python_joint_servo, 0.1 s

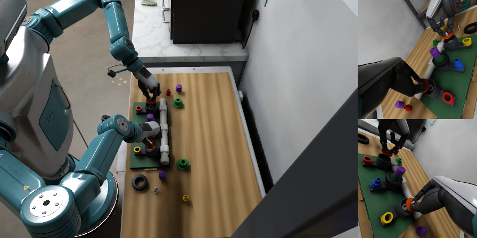R joints 113 43 -112 124 -126 52 -113, 481 -101 113, 5 3 -100, 87 49 6, 0, tips 15 37 125, 16 57 126, 7 43 73. L joints 114 44 -113 125 54 -51 67, 480 106 116, 5 -3 -100, -87 49 -6, 0, tips 15 -36 124, 16 -56 125, 6 -44 72. Torso joints 278. Base. Camera 526 -589 900, 6 60 -80, 100 -6 3
right.servo_j([1.977, 0.757, -1.961, 2.167, -2.203, 0.903, -1.968])
right.gripper.move(0.000)
right.move_thumb(0.015, 0.037, 0.125)
right.move_index(0.016, 0.057, 0.126)
right.move_middle(0.007, 0.043, 0.073)
left.servo_j([1.996, 0.775, -1.971, 2.181, 0.946, -0.896, 1.171])
left.gripper.move(0.000)
left.move_thumb(0.015, -0.036, 0.124)
left.move_index(0.016, -0.056, 0.125)
left.move_middle(0.006, -0.044, 0.072)
torso.move(0.278)
base.move(0.000, 0.000, 0.000)

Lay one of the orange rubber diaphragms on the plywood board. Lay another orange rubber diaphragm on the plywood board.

right.servo_j([2.027, 0.798, -1.974, 2.135, -2.151, 0.920, -1.970])
right.move_thumb(0.016, 0.045, 0.122)
right.move_index(0.018, 0.046, 0.123)
right.move_middle(0.007, 0.043, 0.070)
left.servo_j([2.033, 0.865, -1.980, 2.150, 1.021, -0.877, 1.073])
left.move_thumb(0.016, -0.043, 0.122)
left.move_index(0.017, -0.049, 0.123)
left.move_middle(0.006, -0.044, 0.069)
